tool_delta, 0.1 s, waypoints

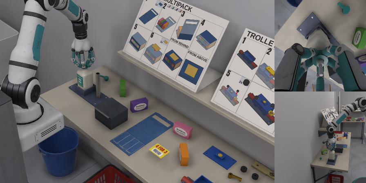R -227 1069 1662, 7 99 -8, 62 -10 -78, 28, tips 0 -21 144, 21 -7 145, 13 18 145, -13 18 145, -20 -7 145. Base. Camera 1238, 2 59 80, 100 -4 0

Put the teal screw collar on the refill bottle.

R500500502500498519485t501508496i489506494m492490494r508490494l509503495 B501500500
